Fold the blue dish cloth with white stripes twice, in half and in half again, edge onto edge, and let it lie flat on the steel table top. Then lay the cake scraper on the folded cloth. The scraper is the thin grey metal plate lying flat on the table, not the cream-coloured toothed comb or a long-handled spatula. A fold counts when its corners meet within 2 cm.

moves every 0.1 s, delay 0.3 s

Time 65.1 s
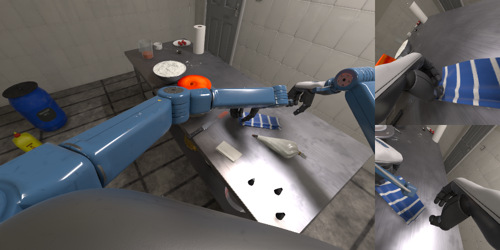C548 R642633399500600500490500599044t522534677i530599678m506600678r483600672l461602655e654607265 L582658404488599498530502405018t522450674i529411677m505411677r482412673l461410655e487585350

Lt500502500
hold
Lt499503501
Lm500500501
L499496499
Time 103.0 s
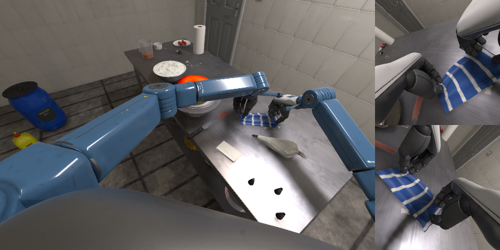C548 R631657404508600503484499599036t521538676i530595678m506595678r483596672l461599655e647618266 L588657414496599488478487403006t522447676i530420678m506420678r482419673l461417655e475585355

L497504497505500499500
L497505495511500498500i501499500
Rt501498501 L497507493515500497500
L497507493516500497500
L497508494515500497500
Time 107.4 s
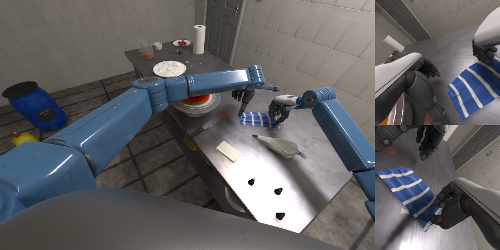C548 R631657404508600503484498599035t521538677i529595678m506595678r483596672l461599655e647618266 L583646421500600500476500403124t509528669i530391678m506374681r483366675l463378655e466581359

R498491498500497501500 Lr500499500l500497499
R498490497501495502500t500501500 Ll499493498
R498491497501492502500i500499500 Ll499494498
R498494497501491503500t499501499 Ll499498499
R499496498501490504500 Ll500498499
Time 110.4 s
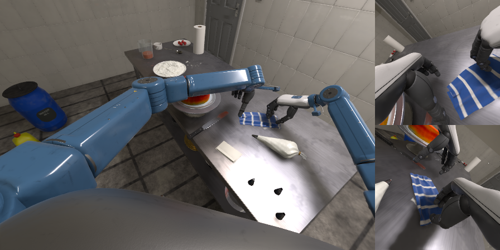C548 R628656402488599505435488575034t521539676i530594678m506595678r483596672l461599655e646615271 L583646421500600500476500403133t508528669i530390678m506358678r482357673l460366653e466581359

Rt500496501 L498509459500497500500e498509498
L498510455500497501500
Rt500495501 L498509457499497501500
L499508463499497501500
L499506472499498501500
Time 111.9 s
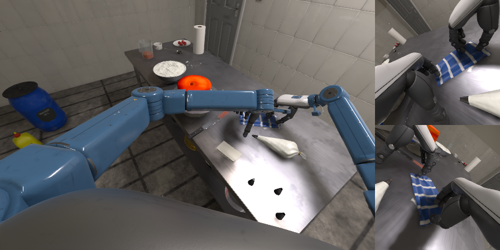C548 R628656402488599505435488575035t521539677i530594678m506595678r483596672l461599655e646615271 L583653391501600500485500401133t508528669i530390678m506358678r482357673l460366653e463590357

hold
L500499499500500499500
hold
hold
hold
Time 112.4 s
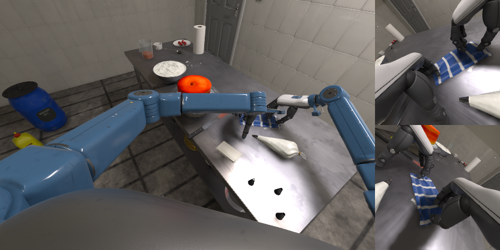C548 R628656402488599505435488575035t521538677i530594678m506595678r483596672l461599655e646615271 L583657392507600498485499401133t508528669i530390678m506358678r482357673l460366653e459593356

L499503500
L498508499501501500500
Rt500494500 L499509499
R499503499 L499508499
L499506499498500500500
Rt500496501
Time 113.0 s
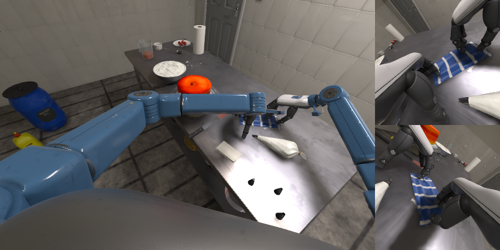C548 R628656402488599505435488575035t521538677i530594678m506595678r483596672l461599655e646615271 L583658392508600499485501401133t508528669i530390678m506358678r482357673l460366653e459594356

Rt500497501 L498505499
hold
Rt499498501
hold
Rt499498501
R499503499t499498501
Rt499499501
L498506499
L499507499
hold
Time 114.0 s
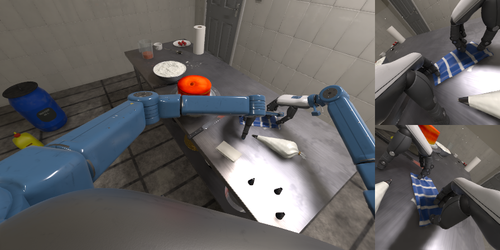C548 R628656402488599505435488575036t521537677i530594678m506595678r483596672l461599655e646615271 L583658393508600502484503401132t508528669i530391678m506358677r482357673l460366653e459594356

hold
Rt499499500
L498507499
hold
Rt499499500
hold
Rt499499499
Li500510500
Li501507502
Li500508501
Li500510500
Rt499500501 Li500512499
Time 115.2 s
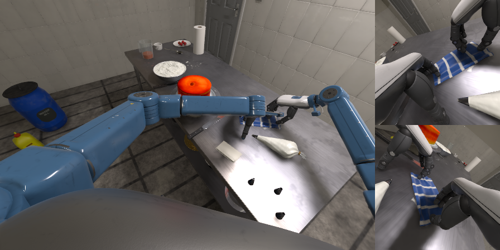C548 R628656402488599505435488575035t521538676i530594678m506595678r483596672l461599655e646615271 L583658393508600502485503401130t508528669i530395678m506358678r482357673l460366653e459594356

Li499512499
Li499510499
hold
Rt500499501 Li500506499
hold
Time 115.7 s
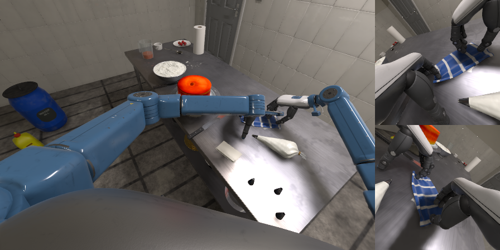C548 R628656402488599505435488575035t521538676i530594678m506595678r483596672l461599655e646615271 L583658393509600502485503401125t509528669i530403679m506360678r482357673l460366653e458594356

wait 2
Rt500499500 L499496500
L498491500
L498485505498501501500
L497481510498502502500
L495480518499504504500
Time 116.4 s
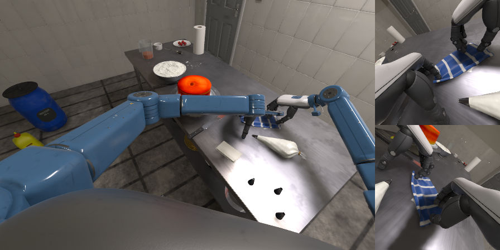C548 R628656402488599505435488575035t521538677i530594678m506595678r483596672l461599655e646615271 L583658393508600501484502401123t509528669i530408679m506359678r482357673l460366653e458594356

Rt499499500 L493483523499505505500
L493487522499505505500e503484504
L494488518499504503500e504485504
L496493510500502502500
Rt499499500
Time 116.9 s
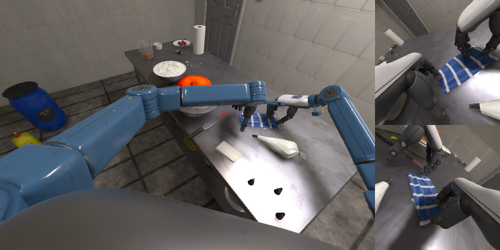C548 R628656402488599505435488575035t521538677i530594678m506595678r483596672l461599655e646615271 L581650400502600498479498402123t509528669i530410678m506358678r482357673l460366653e459588358

hold
hold
R499498499t499495500i500504500m500504500r500503500l500503500 Lt513479508i500475500m500503500r500503500l500503501
R499493499t499490500i500507500m500507500r500507500l500507500 L500500498501499499500t513475508m500506500r500507500l501506502
R499487500500499500500t500486500i500510500m500510500r500510500l500509500 L501500498t509477505m500509499r500509500l501508502
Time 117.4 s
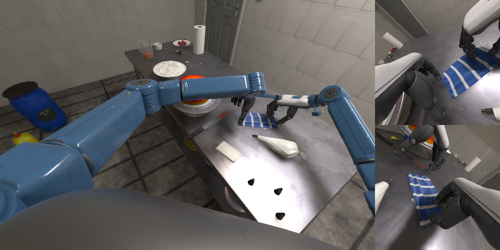C548 R628656401488599505435488575035t521538676i530594678m506595678r483596672l461599655e646615271 L579647405499600497476497403123t509528669i530410678m506358678r482357673l460366653e459584359

R498483500500498500500t501489500i500510500m500510500r500510500l500510500 L501499497502499500500t502486501m500510500r500510500l500509501
R497485500499496499500t501492500i500510500m500510500r500510500l500510500 L501499497t500489500m500510500r500510500
R496490501498495499500t500492500i500510500m500510500r500510500l500510500 L502500496502499500500t500490500m500510500r500510500l500505500
R496493503498494499500t500491500i500511500m500510500r500511500l500509500 L502501497t500490500m500510500r500510500
R496495503498493499500t500490500i500511500m500511500r500511500l500510500 L502500497502499499500t500490500m500510500r500505500
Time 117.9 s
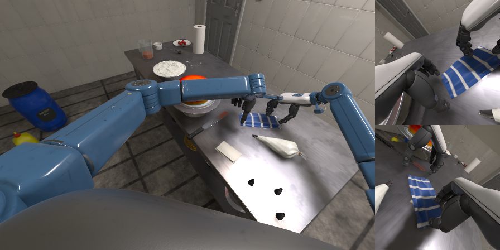C548 R627652401488599505434488574059t521525676i530605678m506606678r483606672l461609655e646614271 L580647404499600498477498403102t521500677i530385678m506368678r482368673l461377655e459584359

R496497502498493498500t500490500i500510500m500511500r500510500 L502500497t500496500m500505500r500505500
R496497502498493498500t500489500i500510500m500511500r500510500l501506499 L502500496502499499500t500497500m500503500r500504500
R496497502497493498500t500489500i500510500m500510500r500510500l500509497 L502500496502499499500i500501500
R496497502497493498500t500489500i500510500m500510500r500511500l499511496 L502500496502499500500t501492500i500505500m500502500
R495498503498492498500t500490500i500510500m500510500r500510500l499510496 L502501497502499500500t500498500i500499500m500501500
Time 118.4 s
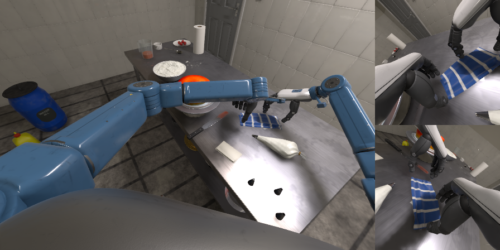C548 R626649403490599500426492567091t521510677i530623678m505623678r482624673l461626655e644609278 L582648403500600501479501402079t521485677i530385678m506383678r482380673l461381655e461585358

R496499502498492498500t500490500i499508500m500510499r500510500l500509496 L503501497502499499500i500498500
R495498502497493498500t501490499i500509499m500510499r500510500l500508496 L503500496501499499500
R496497502497493498500t501492499i500508499m500509500r500509500l500507496 L502499496501499500500
R496497503498493499500 L502500497502499500500
R495499502498493499500i500502500 L501500497
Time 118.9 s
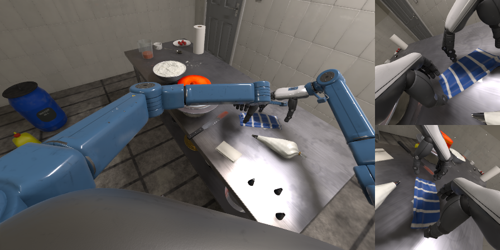C548 R625649404493600495417497556127t521492677i530640678m505640678r482641673l460641649e641605287 L584649402501600505481505402075t521481677i530386678m506385678r482384673l461382655e462586358

R496498502498493498500 L501500497501499499500
R496498501498494498500 L500499498
R496497501499496499500l499502499 L500500498501499500500
R498499500499497499500
R498498500 L500499498
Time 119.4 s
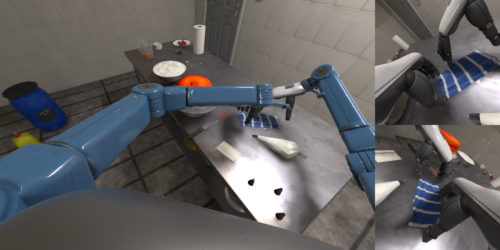C548 R624649405496599490410501544136t522484675i530647678m505649678r482650673l461645647e636600295 L585649400502600507482507402075t521482677i530385678m506385678r482384673l461382655e464587357

hold
hold
hold
hold
hold
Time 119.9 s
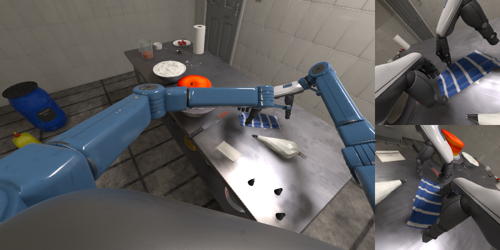C548 R623649406498599488408503540136t522484675i530646678m505649678r482650673l460647646e634598298 L586649400501600508483508402075t521482677i530385678m506385678r482384673l461382655e465587357

R499499498
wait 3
R495505500499500500500 L499506499
R490512502498500500500 L499514498499500500500
R488516503497500501500 L498518498
R490513503 L498515498499500500500e502506497
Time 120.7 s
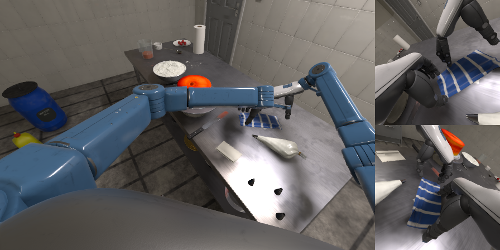C548 R623649406498599488408503540136t522484675i530646678m505649678r482650673l460647646e634598298 L586649400501600508483508402075t521482677i530385678m506385678r482384673l461382655e465587357

R493507501499500500500 L499508498
L499502498
hold
hold
hold
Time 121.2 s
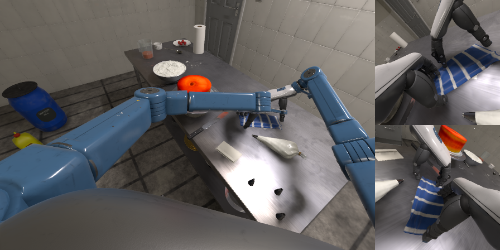C548 R619655407497599484408503540136t522484675i530646678m505649678r482650673l460647646e630598301 L586657399501600506483506402075t521482677i530385678m506385678r482384673l461382655e465590355

hold
R499500498
hold
Rm501500500
hold
hold
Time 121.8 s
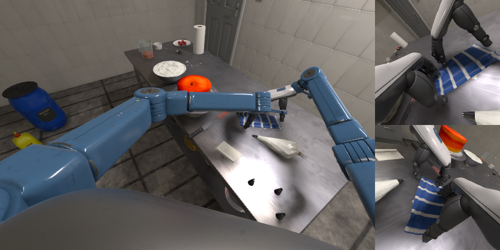C548 R619656407497599485408503540136t522484675i530646678m505650678r482650673l460647646e630599301 L586657399501600506483506402076t521482677i530385678m506385678r482384673l461382655e465590356

Rm500499500
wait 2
Lt500497500i500504500m500504500r500504500l500503500
Rm499499500 L499499500t500493500i500507500m500507500r500507500l500507500
Lt500490500i500510500m500509500r500509500l500509500
Lt500489500i500510500m500510500r500510500l500510500
L499499499501501499500t500490500i500506500m500505500r500510500l500505500
Lt500497500i500506500m500505500r500505500l500505500
Rm500498501 Lt500497500m500504500r500504500l500504500
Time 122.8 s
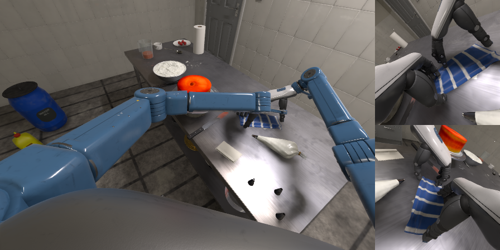C548 R619656407496599485408503540136t522484675i530646678m506650677r482650673l460647646e630599301 L586657400501600506483506402062t521476677i530392678m506392678r482391673l461389655e465590356

Lt500494498i500504499m500502499r500505500l500506500
Lt501480495i500510497m500505498r500506500l500506500
Lt502473493i500514497m500507498l500505500
Lt502483496i500509498m500505499r500502500
Lt500497500i500503500m500503500r500503500l500504500
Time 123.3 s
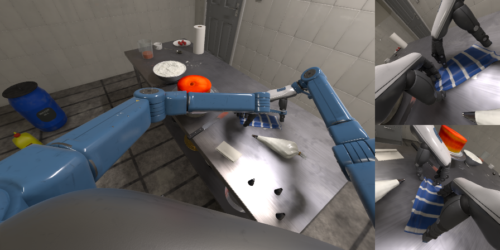C548 R619656407496599485408503540136t522484675i530646678m506649678r482650673l460647646e630599301 L586657399502600507482507402043t521466676i530402678m506401678r482402673l461398655e465591356

Lt499507503i500499501r500505500l500505500
Lt499509503i500498501m500501501r500505500
Lt499508503i500498501r500504500l500503500
Lt499506502i500498501l500502500
Lt500505501i500498501l500502500
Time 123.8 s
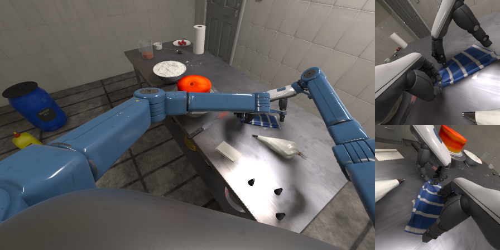C548 R619656407496599485408503540136t522484675i530646678m506649678r482650673l460647646e630599301 L586657400502600507482507402014t523446672i530414676m506407676r482408673l461406655e465591356

Rm499499500 Lt500503501r500501500
Lt500502501m499500501l500501500
Lt500502501
Lr500501500
Lt500499500i500501501m500501500l500501500
Rm500499501 Lt501490497i500505499m500504499
L499500499499500500500t502479494i499511497m501507498r500501500
L499500499498500501500t503473490i499514495m501508497l500501500
L499500499498499501500t502481493m500506498r500502500l500502500
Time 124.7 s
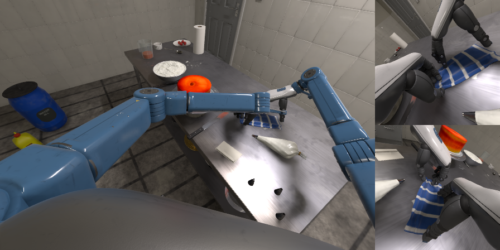C548 R619656407496599485408503540136t522484675i530646678m505649678r482650673l460647646e630599301 L586657400502600507482507402026t521457676i530411678m505408678r482414673l461411655e465591356

Li500506498m500504499r500502500
L498500498499500500500i500507498r500502500l500502500
L498499498t501491497i500509498m500502500r500502500l500502500
L499499498499500500500t501490497m500502500r500502500l500502500
L499499499499500500500i499511497m500503500r500503500l501503500
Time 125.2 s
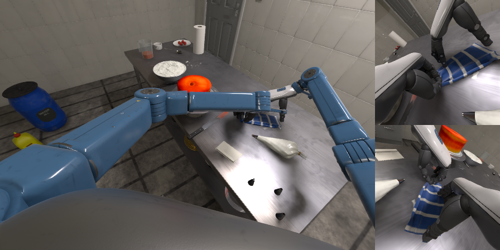C548 R619656407496599485408503540136t522484675i530646678m506649678r482650673l460647646e630599301 L586658399501600505483505402000t523435670i529421675m506418675r482416673l461413655e466591355

L499499499499500500500t502489496i499512496m500503500r500503500l501503500
L499498499499500500500t502488496i499513496m500503500r500503500l500503500
Rm500500499 L499498498499500500500t502487495m500503499l500502500
L499499499499500500500i499514495m500503499r500502500l500502500
L499499499t502486494m500503499r500503500l500502500
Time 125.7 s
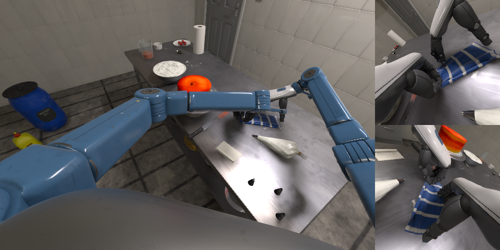C548 R619656407496599485408503540136t522484675i530646678m506649678r482650673l460647646e630599301 L585658399500600503483503401000t523434671i529421676m506421675r482420673l461417655e466591355

Ll500502500
Rm500499501 L498498498499500500500i500515495
L498499499
Lt502485494m500503499
Ll500501500
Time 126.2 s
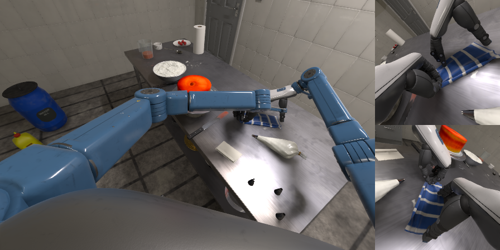C548 R619656407496599485408503540136t522484675i530646678m506649677r482650673l460647646e630599301 L585658399500600501483501401000t522434671i529421677m506424675r482424673l461421655e466591355

Lr500501500
Rt500501500i500499500m500498500r500498500l500499501 L499499499i498515494
Rt500504501i500496500m500495500r500495500l500497502 L499499499501500500500t501493497i498509496m500498501r500496500l500496500
Rt499507501i500494500m500492500r500492500l500495503 L499499498502500500500t500512502i499496499m500488502r500489500l499488501
Rt499510501i500495499m500489501r500491500l501493504 L499499498502500500500t499526505i500487501m500482503r500488499l500487500
Rt500510500i500496498m500488500r500490500l501492504 L498498497502500500500t499526505i501485501m500484502r500489499l501490500
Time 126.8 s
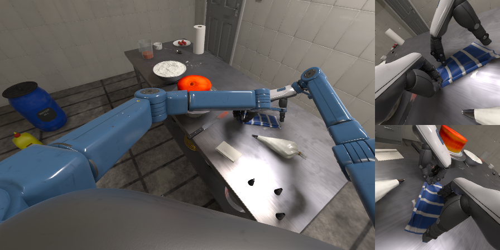C548 R619656407496599485408503540136t522485675i530645678m506649678r482649673l460646646e630599301 L585658398500600500483500401000t522434672i530421678m506425675r482425673l461422655e466591355

Rt500510500i500494499m500488500r500490500l500492504 L498498497502500499500t499520503r500489500l501490499
R499499499t500510500i500493500m500489500r500490500l500492503 Lt500514501
Rt500510500i500491500m500489500r500490500l500491503 L498501498502500500500
R498498499t500511500i500490500m500489500r500490500l500492502 L498501498502500500500t500507501
R498497499t500511500i500490500m500490500r500490500l500492501 L499501497502500500500t500504501
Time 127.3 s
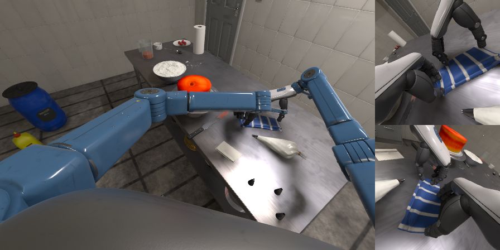C548 R619656407496599484408503540113t521499677i530633678m506634677r482634673l461635652e630599301 L585657398501600504483504402032t521459676i530406678m506405678r482408672l461405655e465591356

R499495499t500511500i500490500m500490500r500490500l500491500 L498501498502500500500
R500492499t500510500i500490500m500490500r500489500l500491500 L498501497502500500500t500502500
R500491498t500510500i500489500m500489500r500489500l500491500 L498501497502500499500t500501500
R500489498t500509500i500489500m500489500r500489500l500491500 L498501497502500499500
R501488498t500509500i500489500m500490500r500495500l500490500 L498501498502500500500t500501501
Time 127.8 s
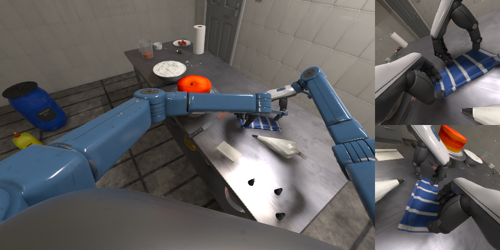C548 R619655407497599484408503540079t521517677i530617678m506616678r482617673l461620655e630598301 L585657398501600507483507402039t521466677i530405678m506405678r482404672l461401655e465591356

R502487498501500500500t500508500i500495500m500496500r500495500l500495500 L498501498503500500500t500500501
R503488498502500500500t500503500i500496500m500498500r500496500l500496500 L498501498
R505488498502499500500t500498500i500499500 L497501497502500500500
R506487498503498499500t500503499i500496499m500498500 L497501497502500500500t500501500
R507487497503498499500t500501500i500499500m499500500 L497500496t500501500
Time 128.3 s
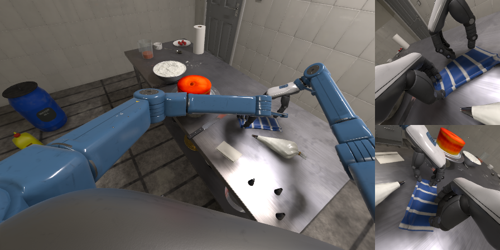C548 R620650407497599485408503540048t521531677i530601678m506600678r483604673l461605655e632597301 L585656397502599510483511402038t521464677i530405678m506405678r482404672l461401655e464591356

R508487496503499499500t500502500i500499500 L497498496
R508487496503499500500t500507499i500497500m500498500 L499491499498500500500e502493502
R507487497504498500500t500501500i500501500m501500500 L500482505495500500500
R508487497504498499500 L502477512494500501500t500500501
R508487496503499499500m500501500 L502479517494500501500t500499500
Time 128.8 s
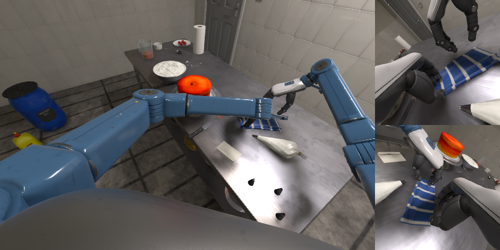C548 R624644406499599490407503538044t521533676i529598678m505600678r483600673l461603655e635596298 L585656396502599513483513402036t521462677i530405678m506405678r482404672l461401655e463592356

R508488496503499499500 L503485521495500501500
R506489497503499499500t500499500 L503490524496500500500
R505490498503499500500 L503494523498500500500
R504492498502499500500 L502495521499500500500
R501495498 L500497512e508495499
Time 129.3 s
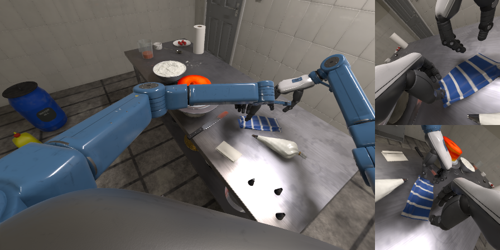C548 R629638405500600497406501535043t521535676i530599678m506599678r483600673l461603655e639595295 L586648402500600503483503402036t521463677i530405678m506405678r482404672l461401655e466585357

L499498504
hold
hold
R493505496500498500500 L497500489499501500500
R486512493500497500500 L496501479497501500500
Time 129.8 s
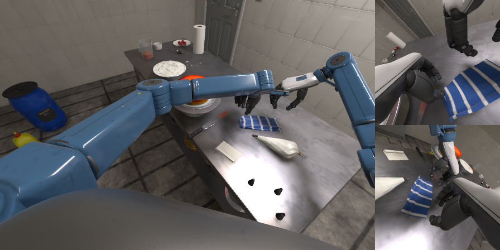C548 R631636405500600500406500534044t521534676i530599678m506599678r483600673l461603655e640595293 L587646410499600499483499402036t521462677i530405678m506405678r482404672l461401655e470582357

R480518490500496500500 L496502471497502500500
R478520490500495500500 L495503469496502500500
R478522490500495500500 L495504468495502501500e497505499
R479522491500495501500 L495504470495502501500
R484521493 L495507474496502501500
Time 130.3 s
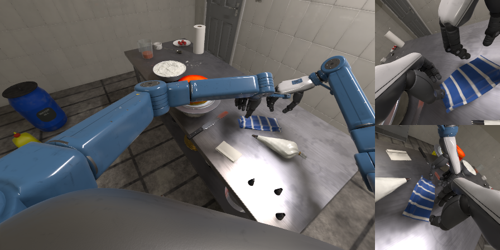C548 R627640403500600500405500531044t521534676i530599678m506599678r483600673l461603655e640599292 L586647403500600497481497402036t521462677i530405678m506405678r482404672l461401655e467584357

R489519495 L496512478497502501500
R492516497500499500500 L496516484
R494514498 L497515489
R496508498 L498509495
hold
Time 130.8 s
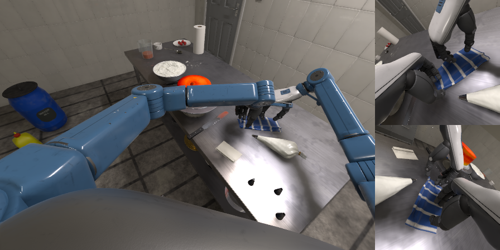C548 R618652399500600500403500524044t521534676i530599678m506599678r483600673l461603655e638606289 L584651389499600491478491403036t521462677i530405678m506405678r482404672l461401655e464588357

hold
hold
hold
R499500499
R499501499
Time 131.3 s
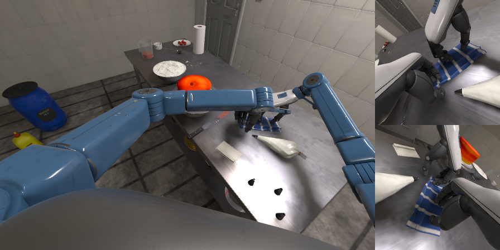C548 R616656399500600500403500523044t521534676i530599678m506599678r483600673l461603655e637608288 L584655386498600490478490403036t521462677i530405678m506405678r482404672l461401655e463591356

R499502499
R499502499
L498499499
hold
Ri501500500
Rm500500501
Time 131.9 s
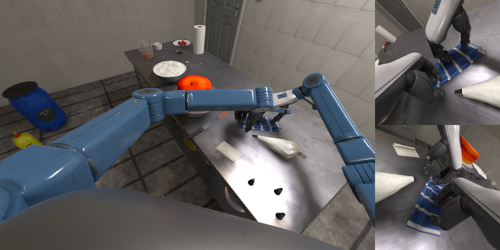C548 R616657399500600500403500523044t521534676i529599678m506599677r483600673l461603655e637609288 L584655386498600490478490403036t521462677i530405678m506405678r482404672l461401655e464591356

hold
Rt500500501
hold
Ri500501501 L498498496
L497499493
L497499491499500500500
Ri499501500m499501500 L497499491
Rt500499499 L497498491
L496499491e501500500
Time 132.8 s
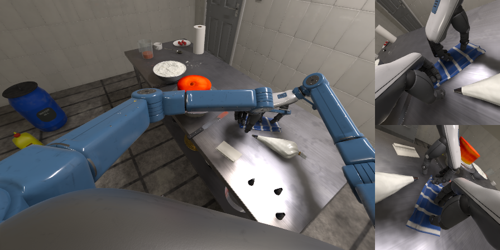C548 R616657399500600500403500523043t521534677i530599678m506599678r483600673l461603655e637609289 L583655385498600490478490403036t521462677i530405678m506405678r482404672l461401655e463591356

Ri500501500 L497499491e502499500
L497499492e502500500
L497500491
L497501492
Rm501501501 L498500494
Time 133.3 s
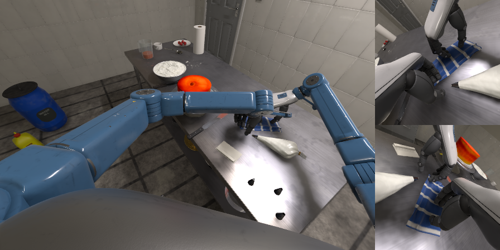C548 R616657399499600500403499523044t521533676i529599678m505599678r483600673l461603655e637609289 L582655381498599490478490403036t521462677i530405678m506405678r482404672l461401655e462592356

Rt500500501i501502500 L498499498
hold
hold
L499499500500499500500
L499502499
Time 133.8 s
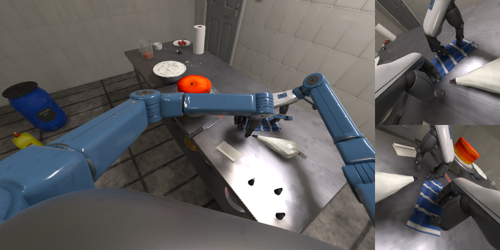C548 R616657399499600500403499523044t521533676i530599678m506599678r483600673l461603655e637609289 L582656377498599490478489403036t521462677i530405678m506405678r482404672l461401655e461592356

L499505498
Ri500500501m500502501 L499506498
L499506499
L498507498
Rt500500499i499500500m499501500 L498506498i500498501m500499501
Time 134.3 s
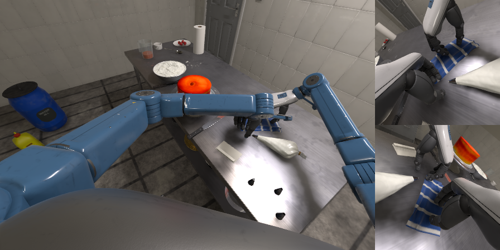C548 R616657399500600500403500524044t521534677i530600678m506599678r483600673l461603655e637608289 L581657378498599490479489403036t521462677i530406678m506405678r482404672l461401655e461593356

Lm500498501
Li499497501
hold
L498507498i500496501m500498502
Ri501500499 Lm500497502
Rm501501500 Li500495501
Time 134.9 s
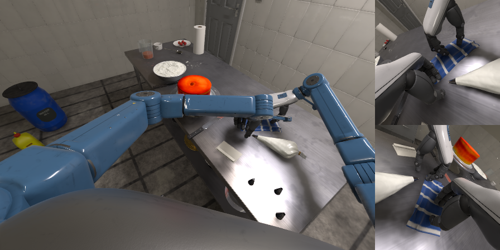C548 R617657399499600500403499523044t521534676i529599678m505599678r483600673l461603655e637609289 L582657378499600491478491403035t521462677i529407678m506406677r482404672l461401655e461594356

L499498500500500500500t500498500i500499501m500500501r500501500l500501500
Ri500501500r500499500l500499500 L499492500499500501500r500504500l500505500
Rt500505500i500498500m500499500r500495500l500495500 L499485502498500501500t501490498i500505499m500502499r500507500l500507500
Rt501510499i499495500m500497500 L501479511499500501500t500499500i500503500m500502500r500500501l500500501
Rt501514497i499493499m500496499 L504477522501499500500t500498500i500502500m500501500r500501500l500501500
Rt501509498m500496499r500497500l500497500 L506483533503497500500t501489497i500507498m500504499r500504500l500504500e512486502
Rt500501500i500498500m500498500r500497500l500496500 L508490539504496499500t500501500i500501500m500502500r500501500l500501500e515487501
